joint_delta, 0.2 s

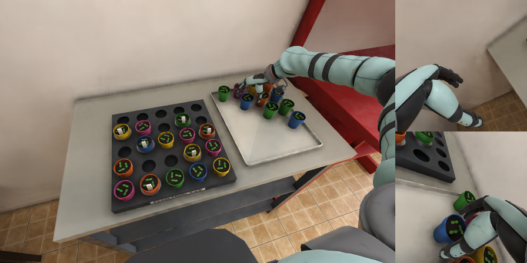R joints 69 72 -84 66 146 -47 -43, 570 -395 64, 0 1 -100, 73 68 0, 68, tips 12 -1 105, 18 79 106, 3 79 105. L joints 40 94 -19 128 101 -97 93, 428 349 263, 0 0 -100, -97 -26 0, 68, tips 13 1 105, 18 -80 106, 3 -80 106. Torso joints 291. Base. Head -18 48. Camera 107 -24 553, 58 -21 -79, -31 -95 2

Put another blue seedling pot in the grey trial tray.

R491492503494497507493501t500500500i500500500m500500500 L500500500500500500500501t500500500i500500500m500500500 B500500500
